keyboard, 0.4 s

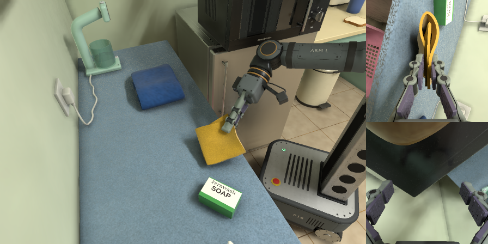R 103 188 1176, -11 99 5, -45 0 -89, 106. L 98 463 444, -54 56 -63, -36 -83 -43, 10. Camera 533, -4 70 71, 100 6 0

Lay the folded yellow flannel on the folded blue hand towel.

L> a46 r34 w42 i1 e16 l2 x10
